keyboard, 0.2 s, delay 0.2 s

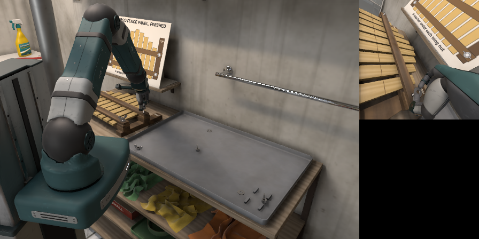R -167 566 1206, 0 100 0, 18 0 98, 9, tips 18 29 107, 18 62 108, 6 45 64. Base. Camera 650, 0 46 89, 100 0 0

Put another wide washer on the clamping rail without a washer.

> f2 x9
